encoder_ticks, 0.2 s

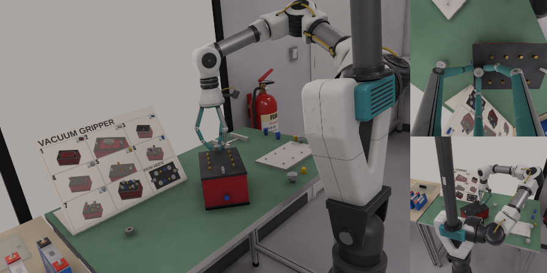R joints 125 24 -118 98 -64 74 131, 491 -14 128, 0 0 -100, -37 93 0, 27, tips 0 -20 199, 17 10 199, -17 10 199. Torso joints 305. Base. Camera -274 650 517, 74 -59 -33, -66 -74 -13
3465,2326,710,3158,1325,2892,3540,27,0,-20,199,17,10,199,-17,10,199,305,0,0,2048

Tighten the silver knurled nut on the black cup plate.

3426,2340,764,3156,1286,2930,3175,34,0,-23,199,20,12,200,-20,11,199,305,0,0,2048
